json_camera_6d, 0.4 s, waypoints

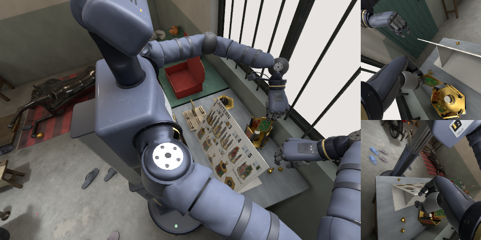R 358 153 592, 9 55 83, -93 -24 26, 7, tips 15 31 125, 16 62 125, 6 43 74, -10 40 66, -21 39 60. L 392 -6 765, 13 63 76, 7 -78 63, 0, tips 15 -41 124, 17 -53 126, 7 -45 63, -10 -42 56, -22 -42 51. Base. Camera 1733, -14 -59 -79
{"right": {"position": [0.358, 0.153, 0.592], "rotation": [-0.347, 0.801, -0.488, -0.933, -0.243, 0.264], "gripper": 0.007, "thumb": [0.015, 0.031, 0.125], "index": [0.016, 0.062, 0.125], "middle": [0.006, 0.043, 0.074], "ring": [-0.010, 0.040, 0.066], "little": [-0.021, 0.039, 0.060]}, "left": {"position": [0.392, -0.006, 0.765], "rotation": [-0.989, 0.029, 0.147, 0.071, -0.775, 0.628], "gripper": 0.000, "thumb": [0.015, -0.041, 0.124], "index": [0.017, -0.053, 0.126], "middle": [0.007, -0.045, 0.063], "ring": [-0.010, -0.042, 0.056], "little": [-0.022, -0.042, 0.051]}, "base": [0.000, 0.000, 0.000]}

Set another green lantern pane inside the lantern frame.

{"right": {"position": [0.358, 0.153, 0.592], "rotation": [-0.347, 0.801, -0.488, -0.933, -0.243, 0.264], "gripper": 0.007, "thumb": [0.015, 0.031, 0.125], "index": [0.016, 0.062, 0.125], "middle": [0.006, 0.043, 0.074], "ring": [-0.010, 0.040, 0.066], "little": [-0.021, 0.039, 0.060]}, "left": {"position": [0.393, -0.001, 0.773], "rotation": [-0.988, 0.031, 0.152, 0.072, -0.776, 0.626], "gripper": 0.000, "thumb": [0.017, -0.053, 0.120], "index": [0.018, -0.042, 0.121], "middle": [0.007, -0.044, 0.063], "ring": [-0.010, -0.043, 0.056], "little": [-0.022, -0.042, 0.051]}, "base": [0.000, 0.000, 0.000]}
